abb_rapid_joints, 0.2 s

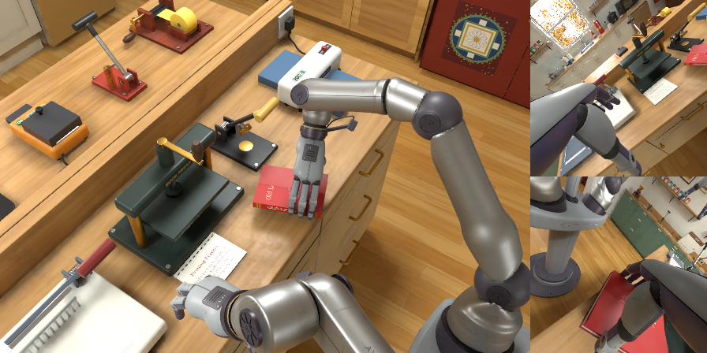R joints 8 34 74 15 81 -116, 484 -298 59, 4 1 -100, -25 97 0, 106, tips 18 -13 135, 29 121 134, 5 119 137, -18 119 133. L joints -30 2 103 -32 52 26, 449 176 290, 0 0 -100, -97 23 0, 106, tips 17 12 136, 28 -115 137, 6 -116 138, -18 -116 134. Camera 238 449 1070, 28 -57 -77, -90 -44 0
T_ROB_R: MoveAbsJ [8.1,34.4,74.1,15.4,80.8,-115.7], vmax, fine, tool0;
T_ROB_R: g_MoveTo 105.6;
T_ROB_R: Set_thumb [17.9,-13.1,134.8];
T_ROB_R: Set_index [29.1,120.8,133.7];
T_ROB_R: Set_middle [5.5,118.5,137.1];
T_ROB_R: Set_ring [-17.9,118.6,132.7];
T_ROB_L: MoveAbsJ [-30.5,1.8,102.9,-32.4,51.6,25.7], vmax, fine, tool0;
T_ROB_L: g_MoveTo 105.6;
T_ROB_L: Set_thumb [16.6,12.1,135.8];
T_ROB_L: Set_index [28.4,-114.9,137.3];
T_ROB_L: Set_middle [5.5,-115.6,137.8];
T_ROB_L: Set_ring [-17.6,-116.0,133.8];

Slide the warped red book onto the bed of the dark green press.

T_ROB_R: MoveAbsJ [6.5,34.0,75.8,16.4,77.8,-113.4], vmax, fine, tool0;
T_ROB_R: g_MoveTo 100.9;
T_ROB_R: Set_thumb [12.9,13.8,137.9];
T_ROB_R: Set_index [28.5,103.1,138.5];
T_ROB_R: Set_middle [5.5,104.1,138.7];
T_ROB_R: Set_ring [-16.9,109.6,134.7];
